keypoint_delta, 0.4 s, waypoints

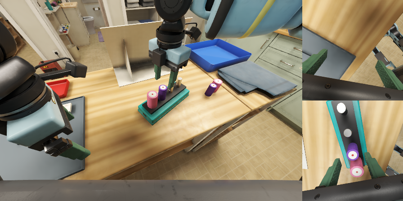R 46 230 281, 0 100 1, 66 1 -75, 53. L -184 238 92, 0 100 0, 66 0 -75, 110. Base. Head 0 51. Camera 384, 0 77 63, 100 0 0

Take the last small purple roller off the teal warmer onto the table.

R500522499496501504503501498 L500500500 B500500500
